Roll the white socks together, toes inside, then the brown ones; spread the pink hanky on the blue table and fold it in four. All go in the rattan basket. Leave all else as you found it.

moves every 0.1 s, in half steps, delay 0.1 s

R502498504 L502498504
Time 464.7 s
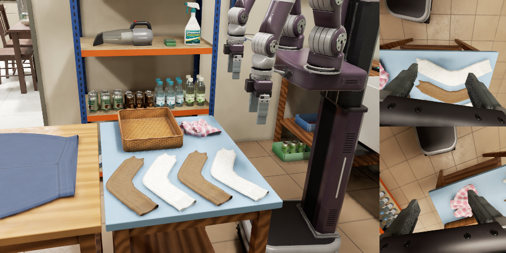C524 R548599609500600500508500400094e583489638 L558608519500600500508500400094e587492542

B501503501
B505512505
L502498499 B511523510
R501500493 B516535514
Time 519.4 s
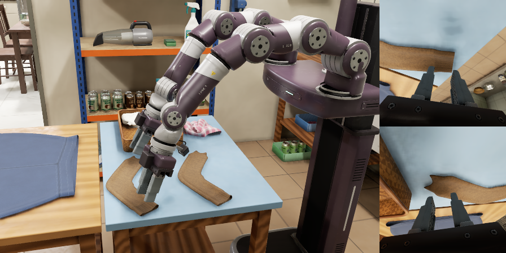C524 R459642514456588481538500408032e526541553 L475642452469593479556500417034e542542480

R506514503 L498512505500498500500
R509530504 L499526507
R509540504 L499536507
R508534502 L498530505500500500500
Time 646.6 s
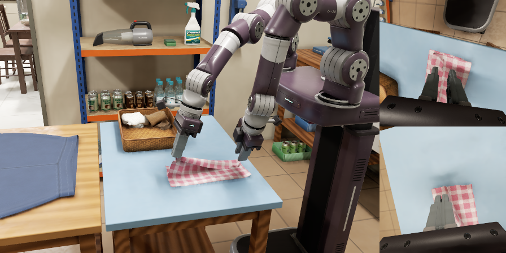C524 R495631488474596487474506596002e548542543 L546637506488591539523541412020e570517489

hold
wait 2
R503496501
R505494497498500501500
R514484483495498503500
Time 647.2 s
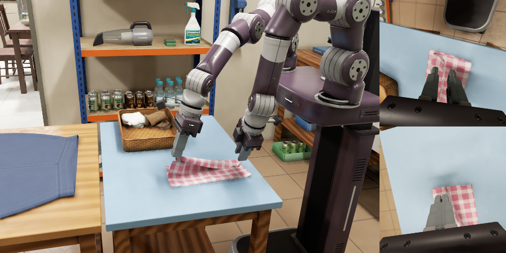C524 R495631488474596487474506596002e548542543 L546637506488591539523541412020e570517489

R521474472493498504500
R526470468492498502500
R522474474492498502500
R504492500497500499500
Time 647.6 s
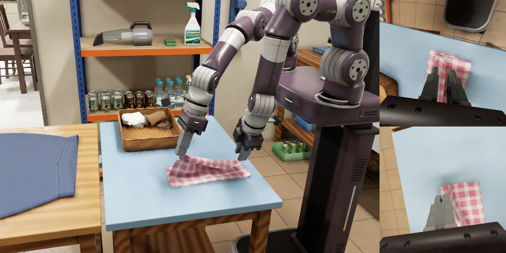C524 R498627482472594483473509596002e551539542 L546637506488591539523541412020e570517489

R488512527504500498500 L501498502
R473526551507500496500
R467534561509502495500
R472544561512502493500
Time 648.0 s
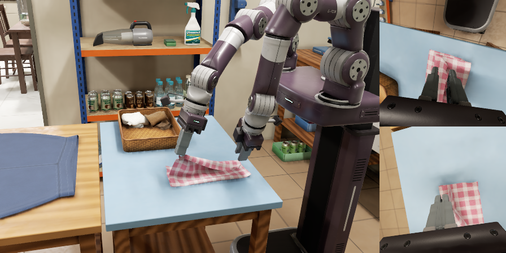C524 R496628486473595484473509596002e549539544 L546637506488591539523541412020e570517489

R477552554513502491500
R479554548511500492500
R482552542510500492500
R487546535
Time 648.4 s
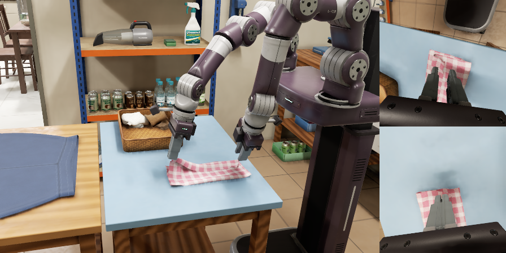C524 R491639497479598492474502597002e543545546 L546637506488591539523541412020e570517489

R493538524
R497522515500500500500
R500510509
hold
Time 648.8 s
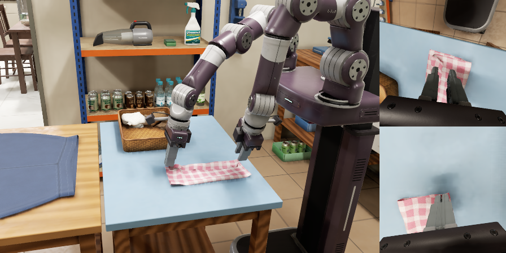C524 R489647502481598495474500597002e540551546 L546637506488591539523541412020e570517489

hold
hold
L500500504498500501503
R503498501500500500511 L497502506496498500516
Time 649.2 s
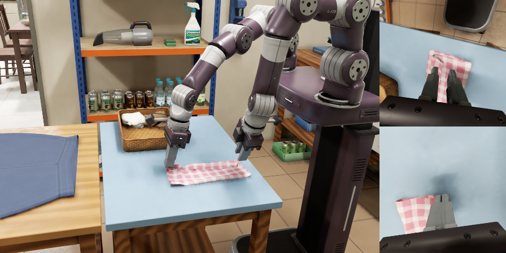C524 R489647503481598495474500597002e540551547 L546637506488591539523541412020e570517489

L491506516493498499500
R502496499500500500520 L485512527487500498516
R500494500503502501500 L482516533485500497500
R503492501505502502524 L481514531484498500504
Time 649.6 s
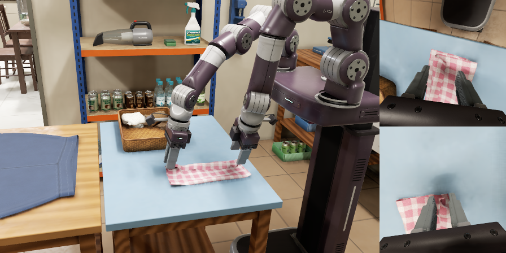C524 R489647502481598495475500597027e540551546 L544639510489594533523534409052e568518493

R505484502514500504500 L486510524488498500500
R508478502521500505505 L493506516
R505480502518500504500 L498502505498500501500
R503488501511500503500
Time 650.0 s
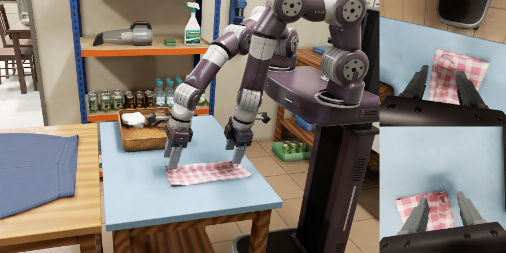C524 R490644502479598505475489596056e541551544 L541642514490596526525528407056e565519500

L501498502
R501496502
hold
L501498502
